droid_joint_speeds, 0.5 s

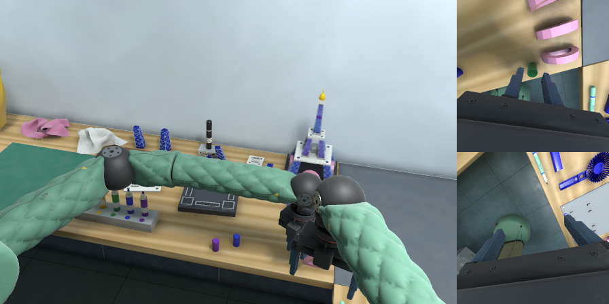R joints -3 115 19 125 -61 87 -141, 536 -442 1049, 0 0 -100, 0 -100 0, 110. L joints 94 -4 -89 71 -87 91 -118, 772 -317 859, 0 0 -100, -24 -97 0, 34. Torso joints 475. Base. Camera -110 -560 1767, 74 39 -55, 48 -87 3

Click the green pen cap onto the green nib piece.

[0.00, 0.00, 0.00, 0.00, 0.00, 0.00, 0.00, 0.00, -0.07, 0.01, -0.05, 0.03, -0.05, -0.06, 0.02, 0.69, 0.000, 0.000, 0.000, 0.000]
